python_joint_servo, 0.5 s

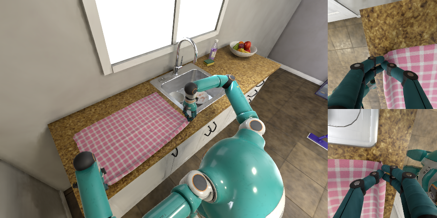R joints 126 58 -70 111 117 -99 -106, 404 -83 958, -16 -2 -99, -97 -17 16, 0, tips 0 -5 146, 12 6 147, -12 6 147. L joints 125 120 -87 102 -74 103 -1, 370 527 954, -9 1 -100, 98 -18 -9, 0, tips 0 6 144, 12 -4 146, -12 -3 146. Torso joints 356. Camera 60 464 1722, 49 -45 -74, -64 -77 5
right.servo_j([2.206, 1.014, -1.214, 1.930, 2.044, -1.728, -1.851])
right.gripper.move(0.000)
right.move_thumb(0.000, -0.005, 0.146)
right.move_index(0.012, 0.006, 0.147)
right.move_middle(-0.012, 0.006, 0.147)
left.servo_j([2.177, 2.094, -1.516, 1.784, -1.292, 1.798, -0.012])
left.gripper.move(0.000)
left.move_thumb(0.000, 0.006, 0.144)
left.move_index(0.012, -0.004, 0.146)
left.move_middle(-0.012, -0.003, 0.146)
torso.move(0.356)

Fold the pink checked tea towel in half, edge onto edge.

right.servo_j([2.163, 1.004, -1.230, 1.920, 1.982, -1.703, -1.877])
right.move_thumb(0.000, 0.007, 0.141)
right.move_index(0.012, -0.002, 0.143)
right.move_middle(-0.012, -0.003, 0.143)
left.servo_j([2.145, 2.087, -1.543, 1.788, -1.299, 1.729, -0.016])
left.move_thumb(0.000, -0.019, 0.127)
left.move_index(0.012, 0.018, 0.133)
left.move_middle(-0.012, 0.018, 0.133)
